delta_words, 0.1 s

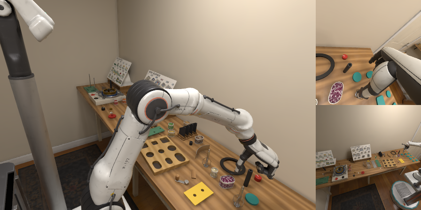R 466 586 598, 0 100 0, 98 0 -19, 83, tips 22 -5 177, 22 136 179, 9 62 106, -14 57 94, -30 56 85. Base. Camera 748, 2 41 91, 100 -5 0

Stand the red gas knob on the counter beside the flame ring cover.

R right 37 down 1 away 31 ccw 1 close 13t500512500i500493499m500500500r500500500l500500500 B500500500
